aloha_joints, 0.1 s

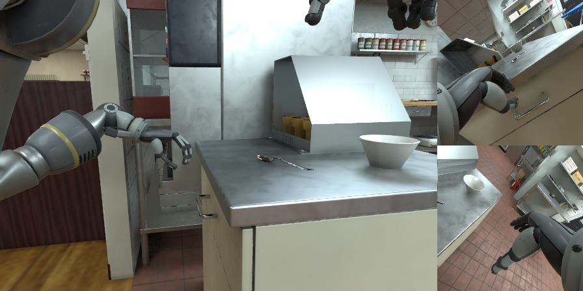R joints 109 20 -73 123 -117 110 -86, 510 27 1102, 0 0 -100, 100 0 0, 81, tips 13 -10 103, 18 89 104, 3 89 105, -11 90 102, -24 88 86. L joints -12 2 63 127 81 -75 -44, 336 414 862, 42 -20 -89, -90 2 -43, 17, tips 13 -28 102, 18 -55 104, 3 -60 105, -10 -61 102, -23 -64 92. Torso joints 205. Camera 324 -218 1028, 17 97 -19, 98 -18 -1
[-0.203, 0.036, 1.101, 2.220, 1.417, -1.304, -0.773, 0.21, 0.013, -0.028, 0.102, 0.018, -0.055, 0.104, 0.003, -0.060, 0.105, -0.010, -0.061, 0.102, -0.023, -0.064, 0.092, 1.911, 0.344, -1.276, 2.148, -2.037, 1.918, -1.506, 1.00, 0.013, -0.010, 0.103, 0.018, 0.089, 0.104, 0.003, 0.089, 0.105, -0.011, 0.090, 0.102, -0.024, 0.088, 0.086, 0.205]

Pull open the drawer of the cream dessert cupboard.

[-0.211, -0.022, 1.020, 2.059, 1.520, -1.201, -1.017, 0.35, 0.012, -0.018, 0.104, 0.018, -0.060, 0.105, 0.003, -0.060, 0.105, -0.010, -0.061, 0.102, -0.023, -0.062, 0.092, 1.914, 0.342, -1.273, 2.149, -2.035, 1.921, -1.504, 1.00, 0.013, -0.010, 0.103, 0.018, 0.089, 0.104, 0.003, 0.089, 0.105, -0.011, 0.090, 0.102, -0.024, 0.088, 0.086, 0.204]
